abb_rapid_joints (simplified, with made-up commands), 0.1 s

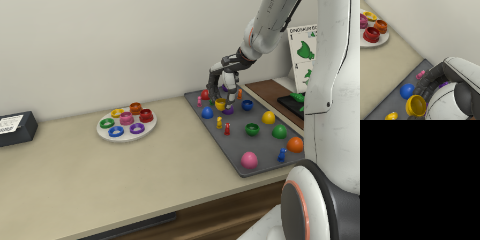R joints 42 26 106 45 30 -87, 583 -339 98, 0 1 -100, 99 -12 0, 42, tips 21 34 177, 34 97 178, 9 97 178, -14 59 81, -31 59 73. Torso joints 494. Base. Camera 42 215 521, 70 -47 -55, -59 -81 -6
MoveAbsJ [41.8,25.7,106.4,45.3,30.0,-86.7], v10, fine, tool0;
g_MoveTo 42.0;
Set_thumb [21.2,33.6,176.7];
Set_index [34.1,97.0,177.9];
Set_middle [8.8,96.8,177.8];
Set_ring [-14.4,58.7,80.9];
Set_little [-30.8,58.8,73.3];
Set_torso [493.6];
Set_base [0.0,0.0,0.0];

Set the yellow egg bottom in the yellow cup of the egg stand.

MoveAbsJ [41.3,25.6,106.2,44.1,29.6,-85.1], v50, fine, tool0;
g_MoveTo 27.1;
Set_thumb [22.3,43.0,174.5];
Set_index [32.8,92.5,177.0];
Set_middle [8.7,93.0,176.6];
Set_ring [-14.3,60.6,79.3];
Set_little [-30.7,59.7,71.7];
